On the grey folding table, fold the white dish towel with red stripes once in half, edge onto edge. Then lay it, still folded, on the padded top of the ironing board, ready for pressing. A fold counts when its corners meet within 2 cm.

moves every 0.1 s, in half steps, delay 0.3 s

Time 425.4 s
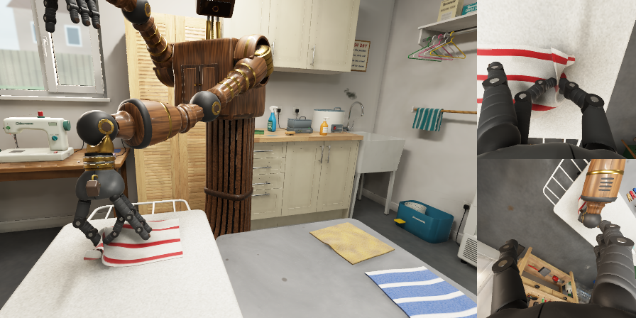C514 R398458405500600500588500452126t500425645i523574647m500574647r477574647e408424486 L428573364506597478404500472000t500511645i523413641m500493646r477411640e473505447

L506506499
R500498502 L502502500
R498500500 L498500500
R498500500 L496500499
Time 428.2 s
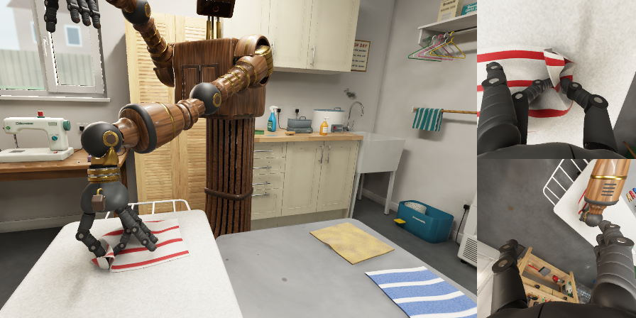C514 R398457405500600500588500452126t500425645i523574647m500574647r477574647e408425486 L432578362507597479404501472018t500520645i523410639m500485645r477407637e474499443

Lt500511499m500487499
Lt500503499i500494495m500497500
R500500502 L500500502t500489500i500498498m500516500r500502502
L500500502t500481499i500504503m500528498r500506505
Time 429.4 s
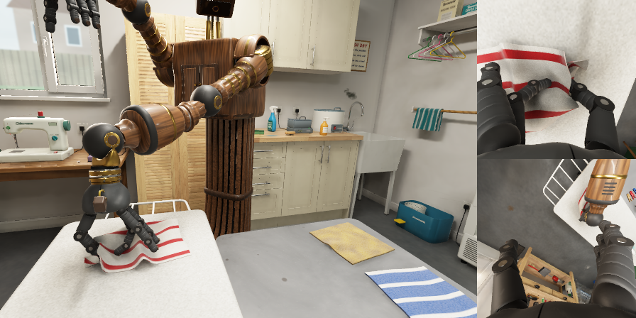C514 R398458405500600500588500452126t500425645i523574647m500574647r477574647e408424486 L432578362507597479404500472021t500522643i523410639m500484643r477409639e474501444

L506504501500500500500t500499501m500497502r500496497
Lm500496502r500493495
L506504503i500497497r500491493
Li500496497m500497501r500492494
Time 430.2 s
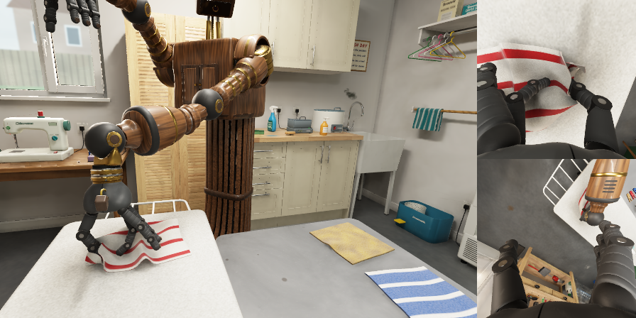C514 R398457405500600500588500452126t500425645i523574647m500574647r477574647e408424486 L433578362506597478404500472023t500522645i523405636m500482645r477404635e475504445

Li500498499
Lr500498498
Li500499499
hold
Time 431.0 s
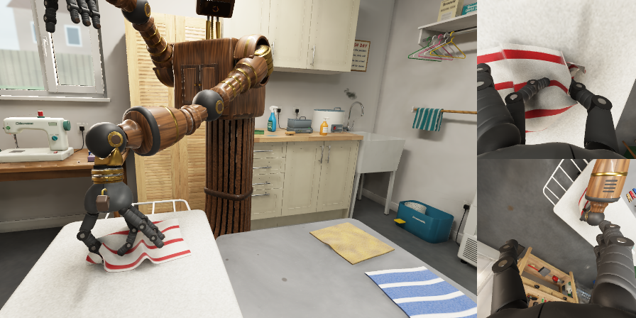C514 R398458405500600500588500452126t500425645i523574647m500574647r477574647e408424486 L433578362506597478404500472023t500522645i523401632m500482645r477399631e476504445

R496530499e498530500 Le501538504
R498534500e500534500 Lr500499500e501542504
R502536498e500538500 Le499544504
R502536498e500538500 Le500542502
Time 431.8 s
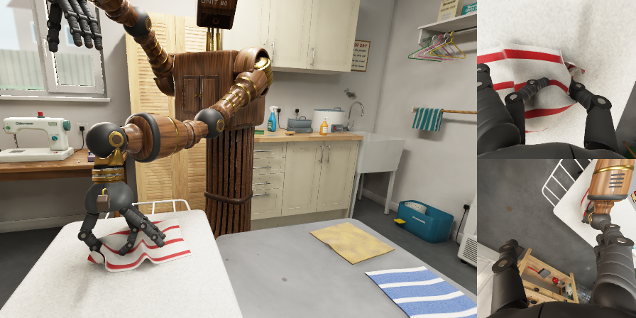C514 R398470405500600500588500452126t500425645i523574647m500574647r477574647e408436486 L434578362506597478404500472023t500521645i523400631m500481646r477399631e476519447

R500510498e500510500
Re500504500
Lr500499500
hold
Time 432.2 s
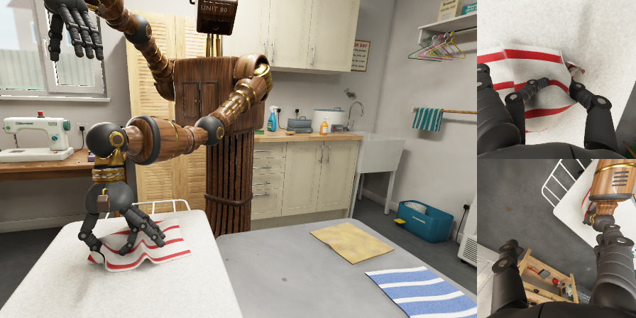C514 R398475405500600500588500452126t500425645i523574647m500574647r477574647e408441486 L434578362506597478404500472023t500521645i523400631m500481646r477400631e476525447

Lr500500501
hold
L500506500t500501500m500497501
L496506499t500505500i500498499m500494501r500500499
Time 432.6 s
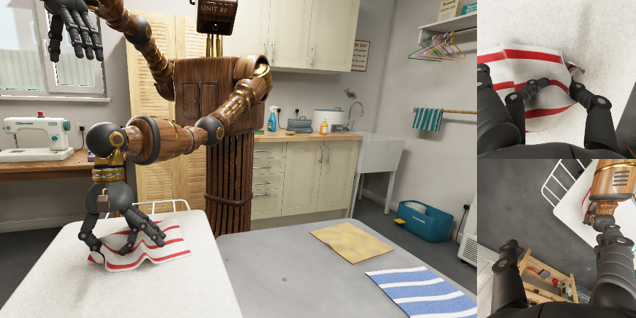C514 R398475405500600500588500452126t500425645i523574647m500574647r477574647e408442486 L434578362506597478404500472023t500521645i523400631m500481646r477398630e476525447

R500500500 L492506497t500510500i500497498m500489501
L488506497t500511500m500489501r500497497
L486506496t500511500m500489501r500498498
R500500498 L484506496t500509500m500490501
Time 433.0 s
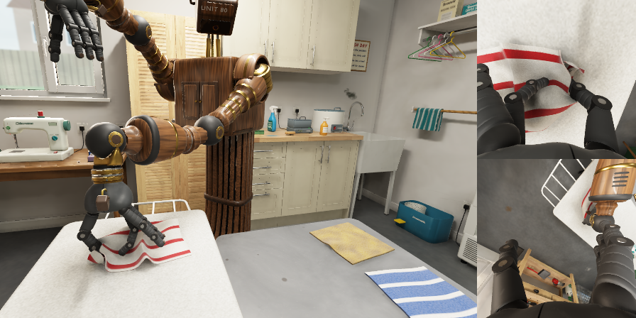C514 R398475405500600500588500452126t500425645i523574647m500574647r477574647e408442486 L433578362506597478404500472026t500523644i523399630m500479646r477400632e476524447

L482506496t500507500m500492501
L482506496t500505501m500494502
L482506496t500501501m500499501r500495496
L484506496t500492499i500502502m500514498r500497497
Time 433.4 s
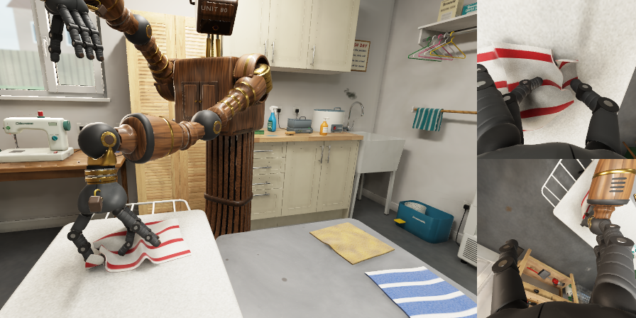C514 R398475405500600500588500452126t500425645i523574647m500574647r477574647e408441486 L430578361507597479404501472048t500533644i523397629m500468646r477402633e474520445

L487506494t500485497i500505504m500526494r500501500
R500500500 L488504497500500502500t500484496i500508507m500529493r500505504
L492504499t500487497m500519495r500505504
L498502498t500492499i500506505m500506500r500504503
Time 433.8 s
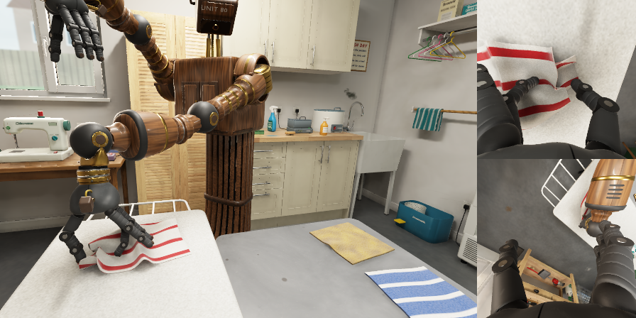C514 R398475405500600500588500452126t500425645i523574647m500574647r477574647e408442486 L427578360507597479404501472046t500532644i523398630m500467646r477402633e471513443

Lt500496501i500507505m500499503r500503502
Lt500501502i500504503m500494504r500502501
Lt500501502i500500499r500498499
Li500497498m500496502
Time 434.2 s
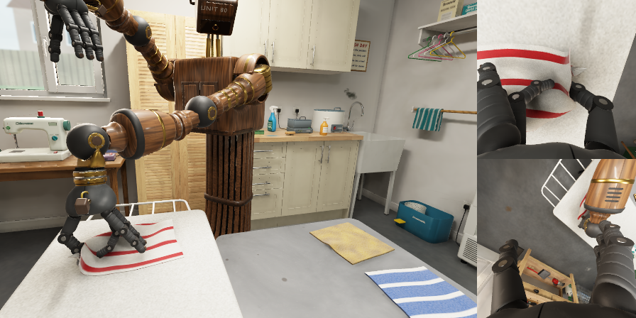C514 R398475405500600500588500452126t500425645i523574647m500574647r477574647e408443486 L425579360506597479404500472012t500519642i523406637m500489642r477409638e470509442

Li500496497m500496502
L500502502i500494496r500497497
L500500502t500503501m500494502r500497497
L498498502496500498500t500514502i500496496m500483503r500494495
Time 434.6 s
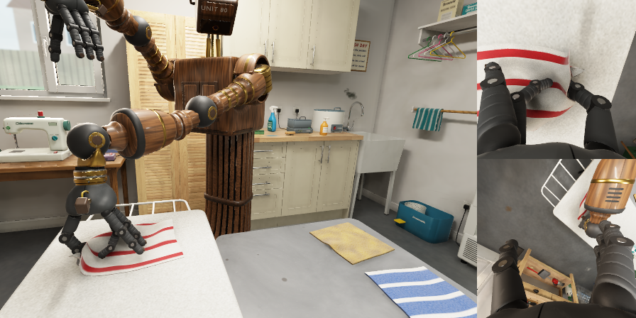C514 R398475405500600500588500452126t500425645i523574647m500574647r477574647e408443486 L426578359506597478404500472015t500519643i523409639m500486644r477408638e470509442

L494496499t500526502i500494495m500471503r500492493
L492496499496500499500t500527501i500493494m500471502r500492494
L494496499494500499500t500523499m500474499
L494498499494500499500t500512499m500485498
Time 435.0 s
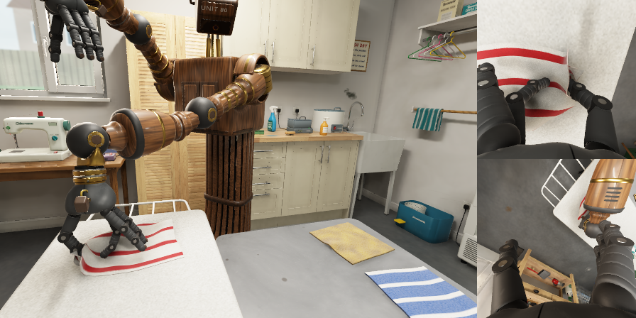C514 R398475405500600500588500452126t500425645i523574647m500574647r477574647e408441487 L425578360507597477404500472028t500525645i523404634m500479646r477404634e470510442

L494498499496500501500m500490498
L494498499t500501500m500496500
L494496499500502502500m500502501
L496490499499502504500m500504501
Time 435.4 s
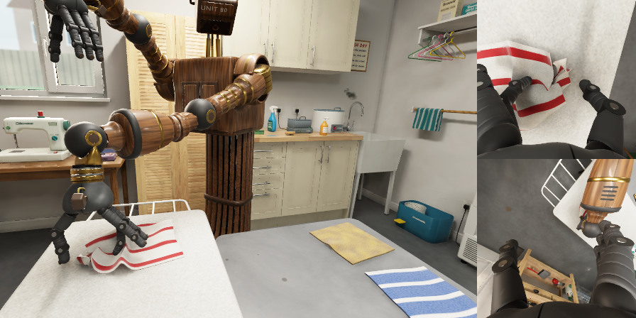C514 R398475405500600500588500452126t500425645i523574647m500574647r477574647e408441487 L424577359508596474404500472081t500549645i523398629m500450646r477397629e469511443

L498488500499502506500
L502488500501502506500
L502486500
L500488500504500502500m500501500
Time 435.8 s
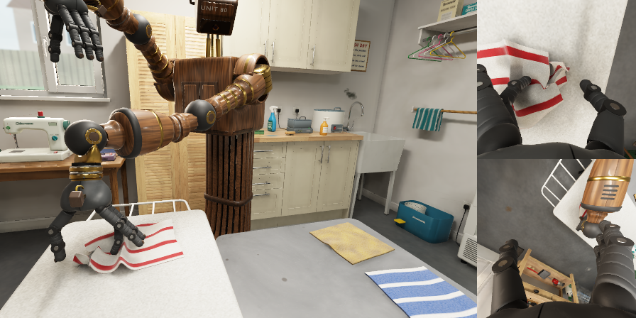C514 R398475405500600500588500452126t500425645i523574647m500574647r477574647e408441487 L423576359505596473404497473081t500549645i523397629m500451647r477397629e469512444

L500486500506500503500
L502484500
L504480501504500501500
L506472501504500501500
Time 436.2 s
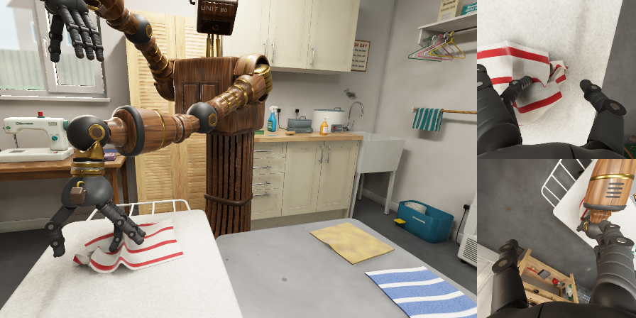C514 R398475405500600500588500452126t500425645i523574647m500574647r477574647e408441487 L423574359502597475404495473080t500549645i523397629m500452647r477397629e470514444

L510462501504500501500
L517458506506498499500
L527454508506498497500
L533454508506500497500
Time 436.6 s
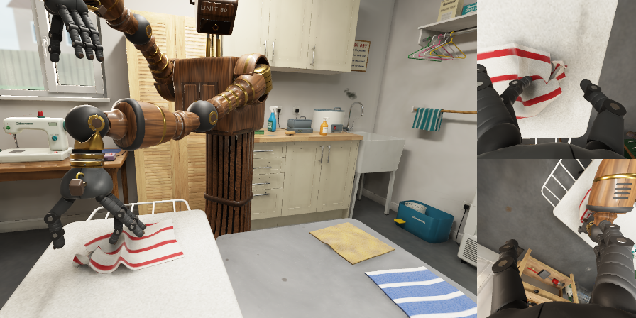C514 R398475405500600500588500452126t500425645i523574647m500574647r477574647e408441487 L423568359501597478404495473080t500549645i523397629m500452647r477397629e471512443

L535460510506500497500
L531468510506498497500
L521480507504498497500
L510490503502500498500
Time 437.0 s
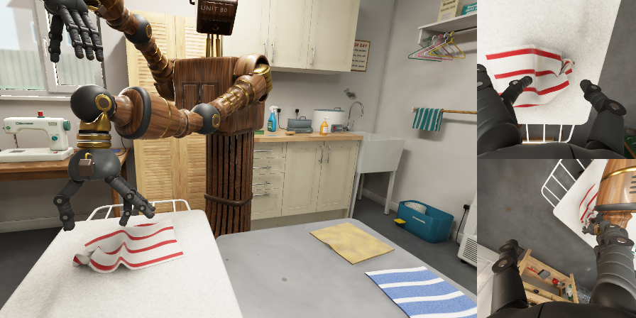C514 R398475405500600500588500452126t500425645i523574647m500574647r477574647e408441487 L429559361503598482404498473080t500549645i523397629m500452647r477397629e473515442

hold
L500500500
hold
L504500502500506500500
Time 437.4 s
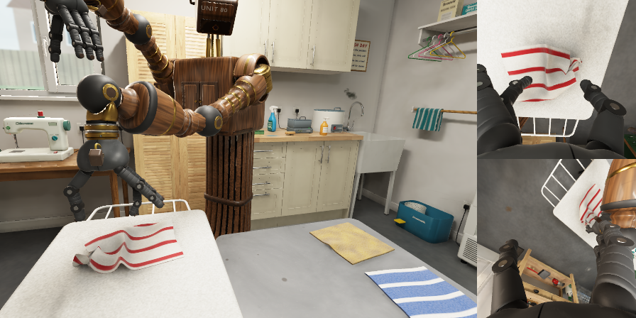C514 R398475405500600500588500452126t500425645i523574647m500574647r477574647e408441487 L433555362504599485404500472080t500549645i523397629m500452647r477397629e475516442

L509502505502516500500
L513504510504526499500
L515506512504532499500
L517506512504534501500
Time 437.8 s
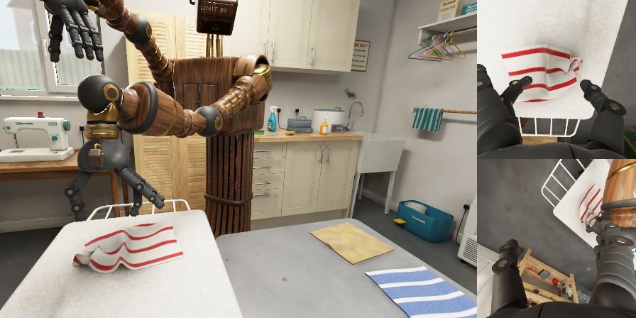C514 R398475405500600500588500452126t500425645i523574647m500574647r477574647e408441487 L434556362504599485403500475080t500549645i523397629m500452647r477397629e475516442

L517508512506536501500
L517508512506536499500
L517508512504534499500
L517508512504534501500
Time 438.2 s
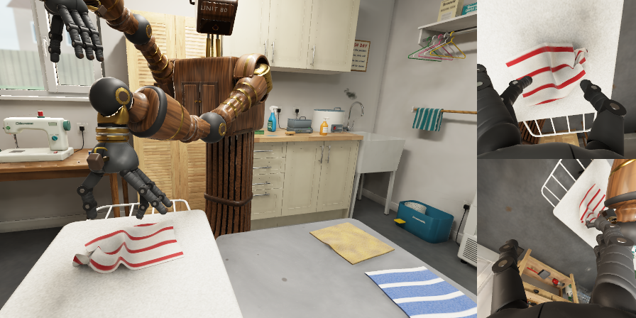C514 R398475405500600500588500452126t500425645i523574647m500574647r477574647e408441487 L437557365501599488400501499080t500549645i523397629m500452647r477397629e478521443

L517508512504536501500
L517510512504536499500
L517510512504534499500
L515512510504534499500
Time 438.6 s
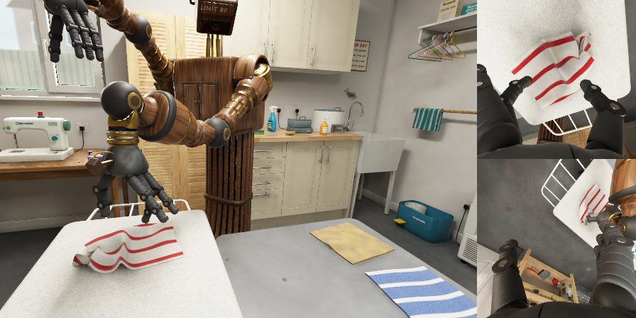C514 R398475405500600500588500452126t500425645i523574647m500574647r477574647e408441487 L440559367498600491404500526080t500549645i523397629m500452647r477397629e481525444

L515514510504534497500
L515514512502534496500
L515514512502536496500
L515516512502536496500
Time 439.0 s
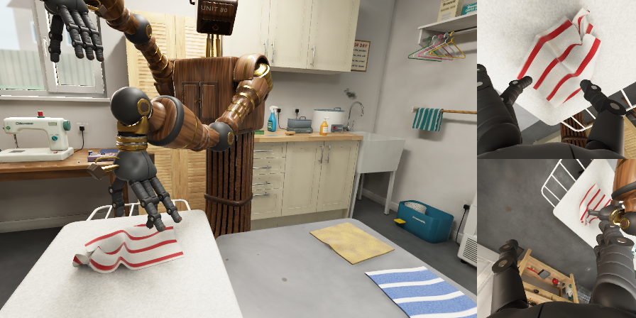C514 R398475405500600500588500452126t500425645i523574647m500574647r477574647e408441487 L444562370497600495414501551080t500549645i523397629m500452647r477397629e484529445

L515516512502534496500
L513518510502534496500
L511516507502534498500
L511520509502530498500
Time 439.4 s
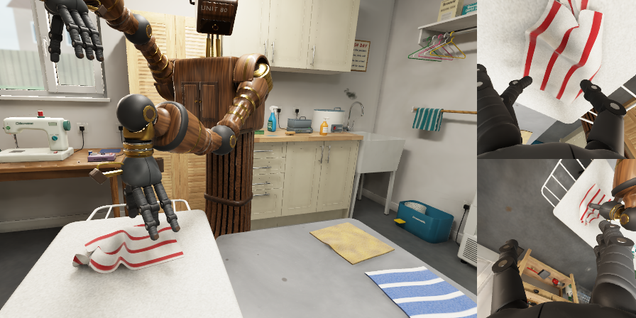C514 R398475405500600500588500452126t500425645i523574647m500574647r477574647e408441487 L447565372499600497431502572080t500549645i523397629m500452647r477397629e486532446

L511530509500524498500
L509538507500516498500
L505538505
L502530502
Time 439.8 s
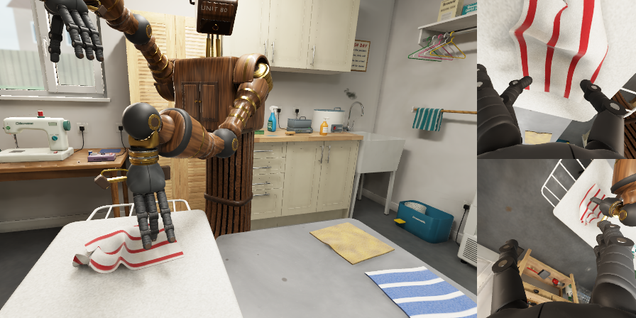C514 R398475405500600500588500452126t500425645i523574647m500574647r477574647e408441487 L449570374500600499450501587080t500549645i523397629m500452647r477397629e488535448

hold
hold
hold
hold
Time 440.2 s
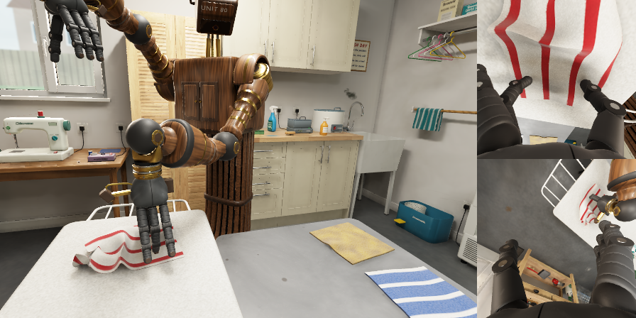C514 R398475405500600500588500452126t500425645i523574647m500574647r477574647e408441487 L450577375501600499455502589080t500549645i523397629m500452647r477397629e489537450

hold
L500498502
hold
hold
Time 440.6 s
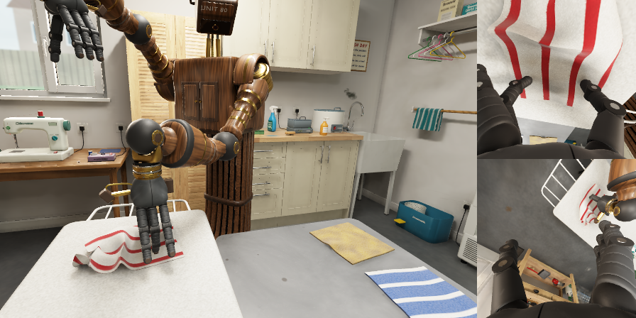C514 R398475405500600500588500452126t500425645i523574647m500574647r477574647e408441487 L450577375501600499454502589080t500549645i523397629m500452647r477397629e489538450

hold
L500500500
L500502500
L500504500
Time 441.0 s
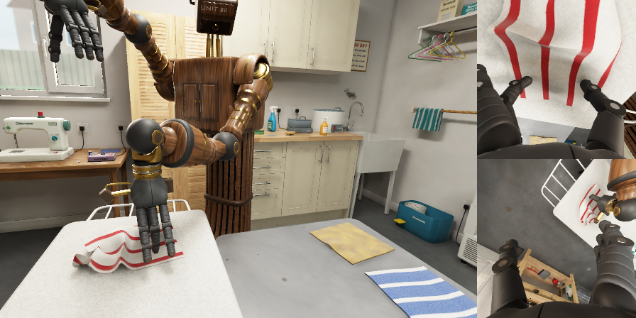C514 R398475405500600500588500452126t500425645i523574647m500574647r477574647e408441487 L450577375501600499454502589080t500549645i523397629m500452647r477397629e489538450

L500504500
L500504500
L500504502
L502506500
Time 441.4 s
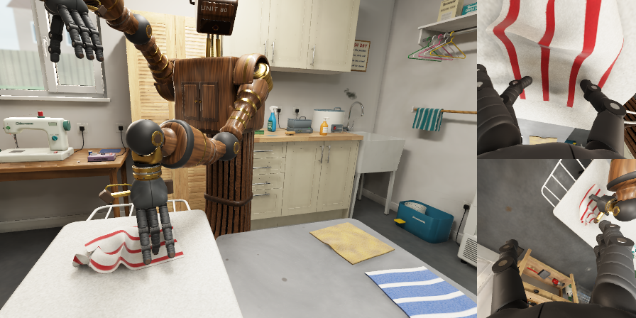C514 R398475405500600500588500452126t500425645i523574647m500574647r477574647e408441487 L450578375501600499454502589080t500549645i523397629m500452647r477397629e489538450

hold
hold
hold
hold
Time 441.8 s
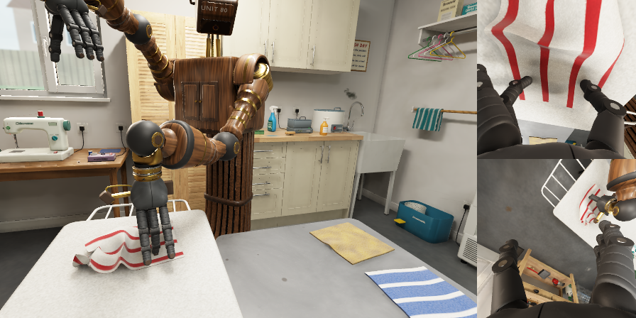C514 R398475405500600500588500452126t500425645i523574647m500574647r477574647e408441487 L450578375501600499454501589079t500549645i523397629m500452647r477397629e489538450

hold
L508504503
L518504504500504498500
L527506508500508498500
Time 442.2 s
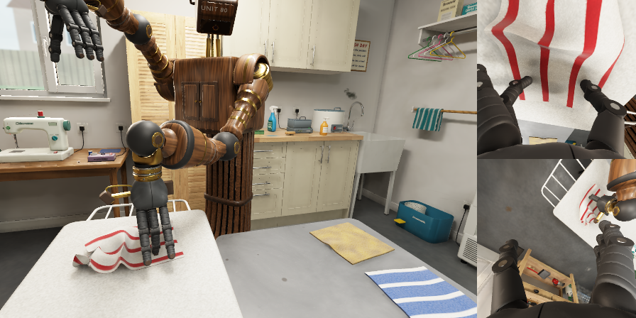C514 R398475405500600500588500452126t500425645i523574647m500574647r477574647e408441487 L450578375500600499454501589079t500549645i523397629m500452647r477397629e489538450

L533506508498510500500
L535506509498508500500
L535508509500508498500
L533508508500510498500
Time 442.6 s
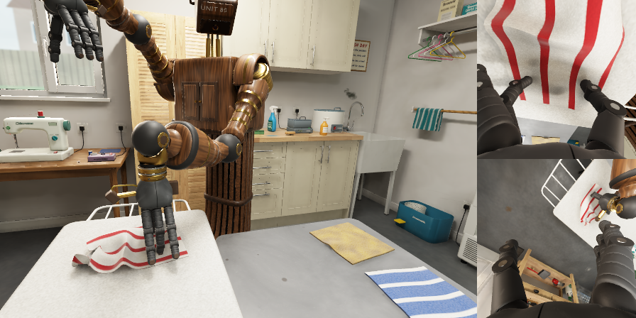C514 R398475405500600500588500452126t500425645i523574647m500574647r477574647e408441487 L454578376500600499458501591079t500549645i523397629m500452647r477397629e491539450

L531508506500508498500
L526508505500506498500
hold
L508508503498502498500t500499501
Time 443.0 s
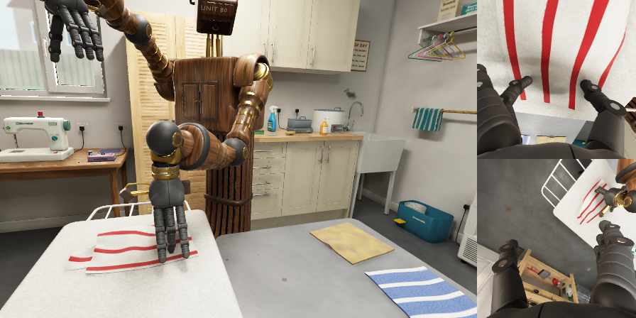C514 R398475405500600500588500452126t500425645i523574647m500574647r477574647e408441487 L460578378500600499463501593080t500550645i523397629m500452647r477397629e496543452

hold
Lt500498501
L506508501
Lt500499500
